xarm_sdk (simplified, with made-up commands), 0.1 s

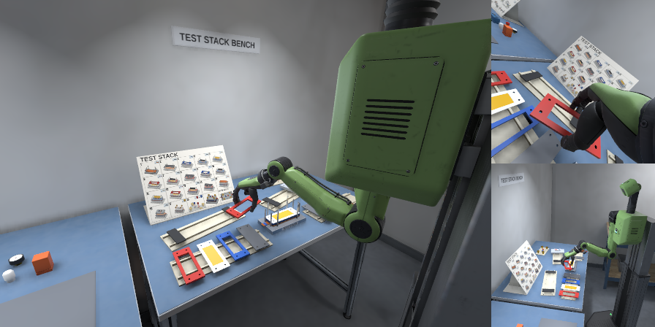R 472 -148 129, 16 0 -99, 99 2 16, 53, tips 15 13 124, 24 81 126, 6 81 125, -10 42 56. Base. Camera 11 458 559, 57 -75 -32, -80 -60 1
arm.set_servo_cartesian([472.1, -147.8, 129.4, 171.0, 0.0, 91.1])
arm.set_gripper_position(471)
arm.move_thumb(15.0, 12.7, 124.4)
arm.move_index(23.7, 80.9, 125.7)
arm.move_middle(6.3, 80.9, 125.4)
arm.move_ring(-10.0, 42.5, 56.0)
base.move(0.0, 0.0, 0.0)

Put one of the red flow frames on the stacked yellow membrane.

arm.set_servo_cartesian([471.9, -148.2, 129.5, 171.0, 0.1, 91.1])
arm.set_gripper_position(340)
arm.move_thumb(15.4, 26.9, 123.4)
arm.move_index(23.3, 73.9, 125.2)
arm.move_middle(5.6, 72.7, 123.9)
arm.move_ring(-10.0, 42.5, 55.9)
base.move(0.0, 0.0, -6.4)
